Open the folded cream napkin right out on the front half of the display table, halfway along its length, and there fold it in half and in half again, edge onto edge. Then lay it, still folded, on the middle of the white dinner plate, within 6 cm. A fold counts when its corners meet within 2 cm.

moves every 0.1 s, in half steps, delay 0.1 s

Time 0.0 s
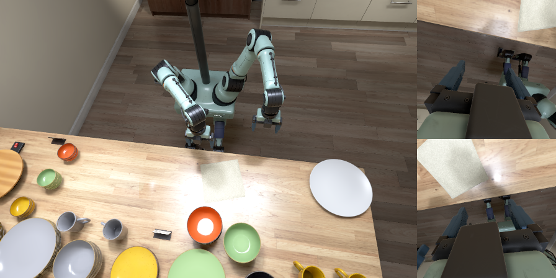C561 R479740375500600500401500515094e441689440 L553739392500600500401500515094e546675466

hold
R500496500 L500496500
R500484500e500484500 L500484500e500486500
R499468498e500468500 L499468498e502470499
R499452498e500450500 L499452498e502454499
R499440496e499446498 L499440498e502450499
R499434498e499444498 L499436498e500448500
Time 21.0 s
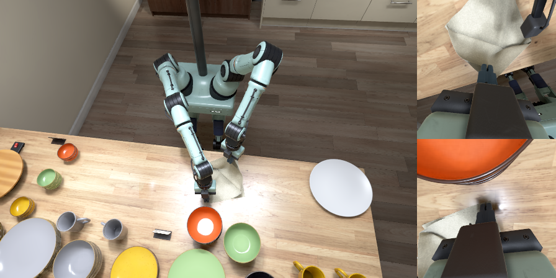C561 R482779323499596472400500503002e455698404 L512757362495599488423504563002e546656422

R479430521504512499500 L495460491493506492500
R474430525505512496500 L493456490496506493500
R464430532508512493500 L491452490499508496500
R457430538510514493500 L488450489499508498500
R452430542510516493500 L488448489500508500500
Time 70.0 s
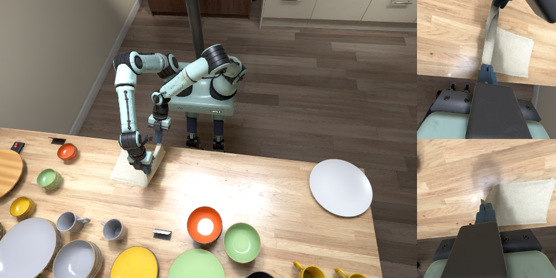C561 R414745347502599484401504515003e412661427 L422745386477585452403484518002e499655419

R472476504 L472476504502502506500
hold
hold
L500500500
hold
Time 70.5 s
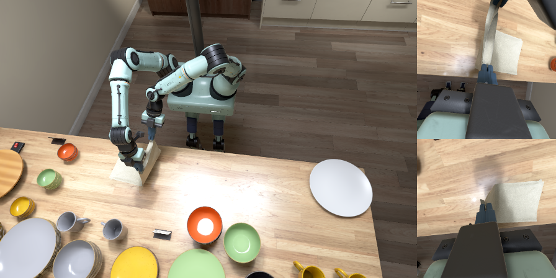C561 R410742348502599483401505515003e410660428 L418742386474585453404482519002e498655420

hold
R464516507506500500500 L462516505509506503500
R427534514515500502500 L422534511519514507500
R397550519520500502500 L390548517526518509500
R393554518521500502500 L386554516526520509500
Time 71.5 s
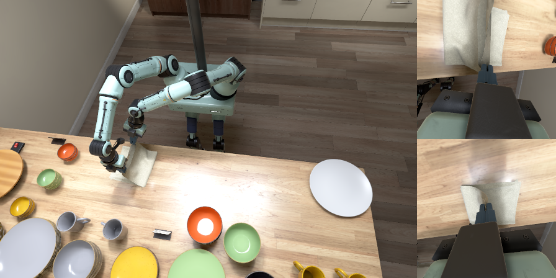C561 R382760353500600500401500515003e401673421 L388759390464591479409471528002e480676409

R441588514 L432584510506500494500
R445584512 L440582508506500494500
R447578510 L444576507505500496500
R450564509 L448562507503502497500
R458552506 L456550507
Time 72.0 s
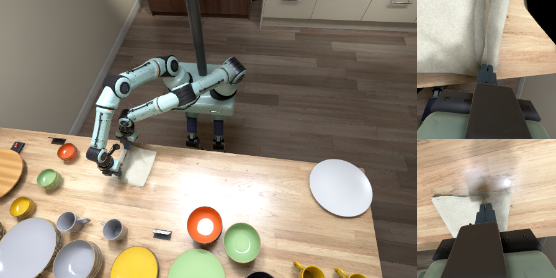C561 R368779356500600500401500515003e393686417 L373778392469594484407474527002e461699413

R472532504 L471530507
hold
hold
hold
hold
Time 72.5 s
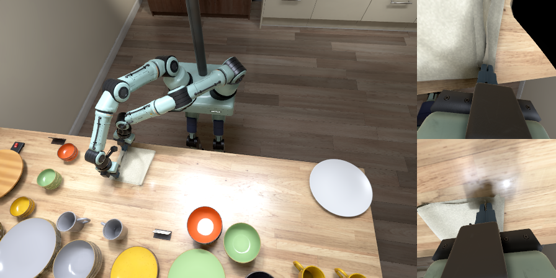C561 R365783356500600500401500515003e391689417 L369782393469594484407474527002e457704416

R500500500500500500527 L500502500500500500518
hold
hold
hold
hold
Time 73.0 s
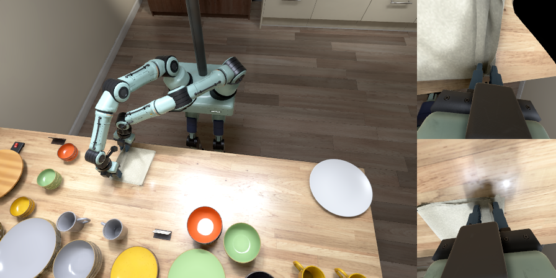C561 R365783356500600500401500515030e391689417 L369782393469594484407474527020e457704416

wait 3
R492504502 L494498500
R480508504 L486498502
R468508505 L478500503501500502500
R460504506 L474502504
R456500507 L472502504
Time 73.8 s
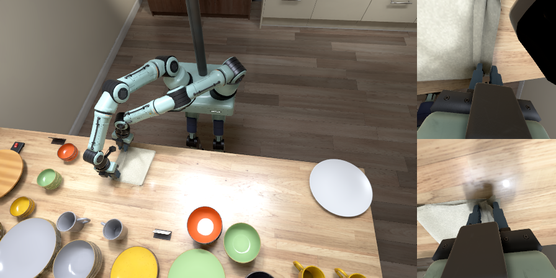C561 R362784357500600500401500515030e390691417 L367782393469594485408474528020e456706417

R454500506 L470498505501500502500
R454500508 L471498507
R456496507 L476492503501500504500
R464474505 L488468502499500504500
R472452504 L505442494497500505500
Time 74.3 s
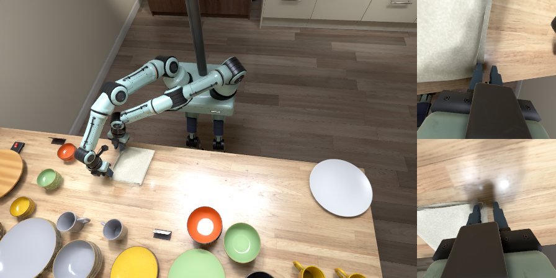C561 R352784358500600500401500515030e386695418 L361781395467593485408472527020e451712423

R480444502 L535436479498498501500e540434459
R484450501 L566452463500496492500e551438449
R487468500 L591480447502492485500e555456446
R491480497 L600500438502492480500
R493488498 L606514435504490478500
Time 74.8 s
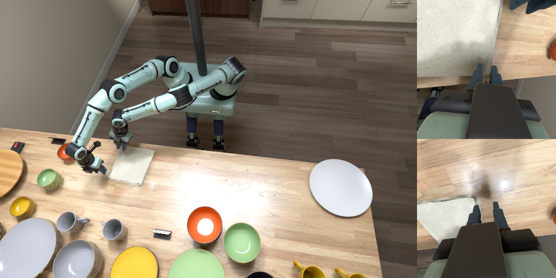C561 R347774358500600500401500515030e385694420 L374771386473595483406477524020e461699413

R493490498 L607518434504492478500
R493490498 L607516434503492476500
R491492498 L609518431503492476500
R493492498 L607516432503490476500
R493492498 L602516436504490478500
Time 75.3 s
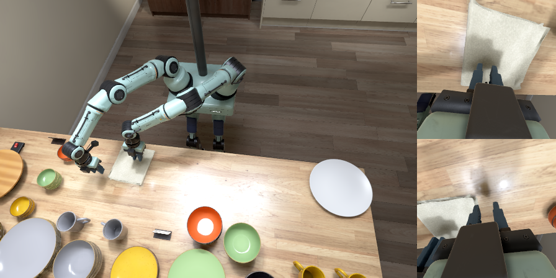C561 R346772358500600500401500515030e385695419 L396775373489598484402492518020e469697406

R496494499 L571510458504494484500
L537506478
hold
hold
hold
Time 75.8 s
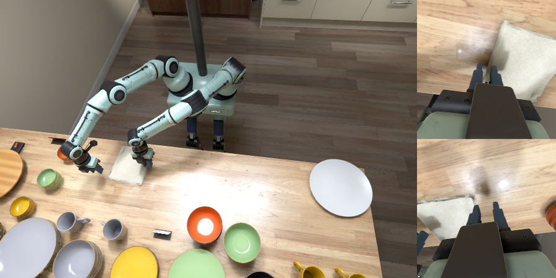C561 R345771358500600500401500515030e385695419 L407777366498599486401500515020e474697403

R506522505501504502500 L491510497
R512544511501510502500 L483518491
R515562516501514502500 L478526488
R513558515501514502500 L479526487
R509546510 L488526493
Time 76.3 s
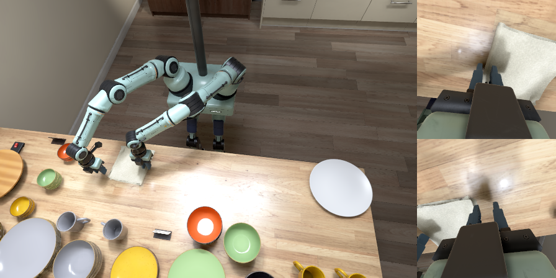C561 R347778360499600500402499521030e385694419 L404780365498599486401500515020e471701404

R506534505 L495524497
R502526501 L500520500
R501522502 L500518500
R500514500 L500512500
R500508500
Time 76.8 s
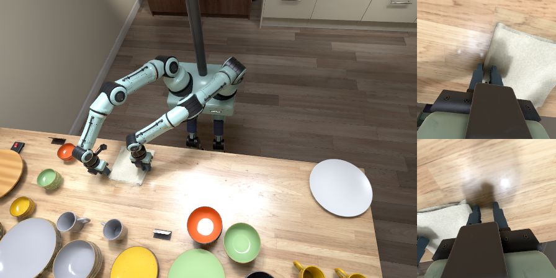C561 R348785361499600500403498523030e385696419 L403784364498599486401500515020e469705404

L499502498
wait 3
R501504496
R502504491 L500502500
R502504485
R502504485
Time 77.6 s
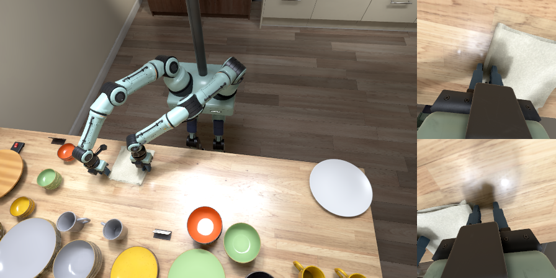C561 R348785360499600500403499523030e385697419 L403785364498599486401500515020e469706404

R501504489
hold
hold
hold
R496488499
R491472498
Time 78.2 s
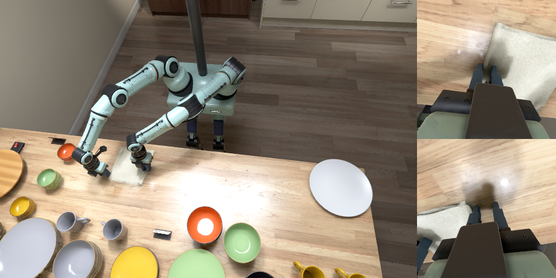C561 R348785358499600500403499523030e385699418 L403785364498599486401500515020e469706404

R481460499
R478460503499500498500
R480474504
hold
hold
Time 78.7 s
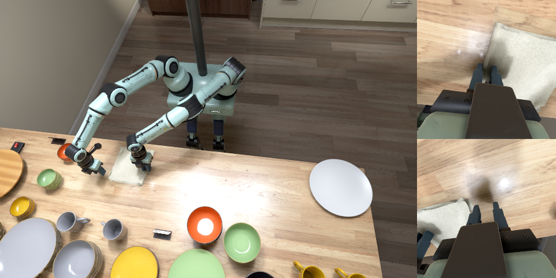C561 R344778359500600500403500523030e384698419 L403785364498599486401500515020e469706404

hold
R534496490500496500470
R567492480500494500500
R596496471
R592510474500496500500
R562528483
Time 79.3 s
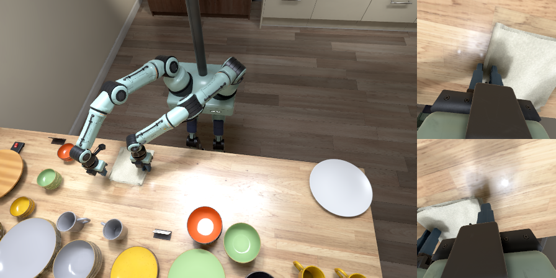C561 R356778355499600500402500521000e389692417 L404785364498599486401500515020e469706404

R525540492
R494534500
R482522501
R476506503
R475504506
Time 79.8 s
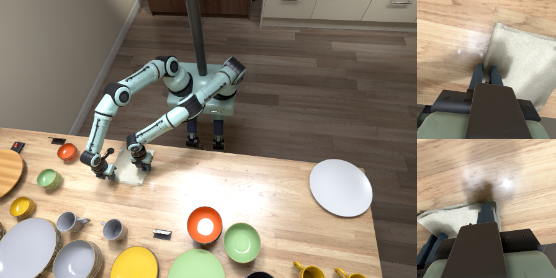C561 R360784354500600500402500520000e390695416 L403785364498599486401500515020e469706404

R474504504
R476504503
R484504503
R492506500
R498506501
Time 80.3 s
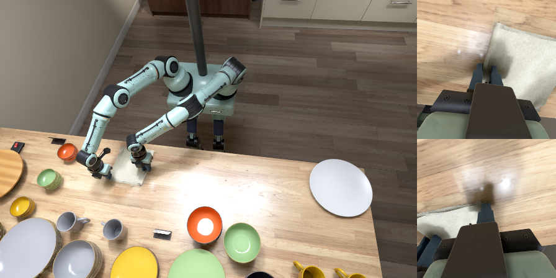C561 R355784355500600500402500520000e388698416 L403785364498599486401500515020e469706404

R500506500
R500504500
hold
hold
R496492501 L500494500
R490480501 L500484500
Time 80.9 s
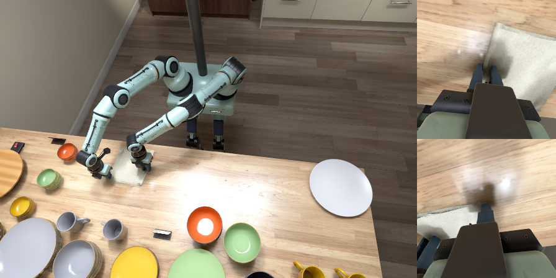C561 R354785355500600500402500520000e388698416 L403785364498599486401500515020e469706404

R476464503 L502476499
R466454504 L504474499e510488493
R458448506 L508476498
R456450507 L508480498
R468466505 L506486498
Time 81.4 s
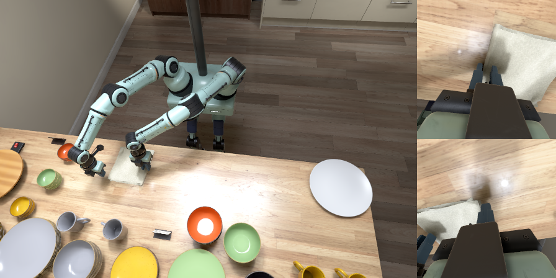C561 R347775356500600500402500520000e386698418 L405780364498599486401500515020e471703403

hold
hold
hold
hold
L501512502502502508504
L499524504504504513500
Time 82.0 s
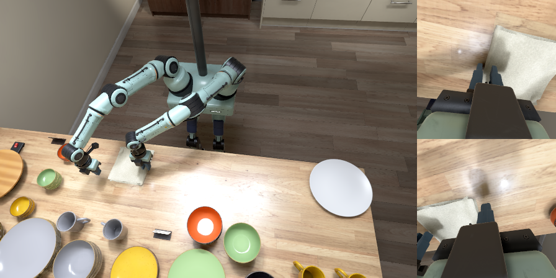C561 R345773356500600500402500520000e385698418 L405779364498599486401500515020e472702403

L501530504502504514500
L501526502
L500522500
L500522500
hold
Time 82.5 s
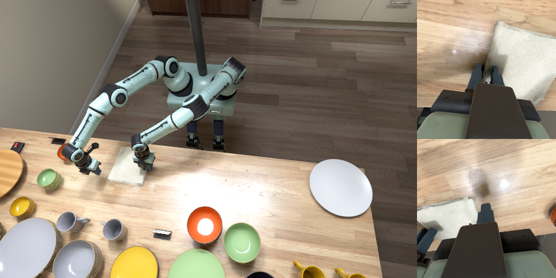C561 R345774356500600500402500520000e385698418 L405784365491599487402493517024e475702400

L500508500
hold
hold
L500508500502500499476
hold
hold
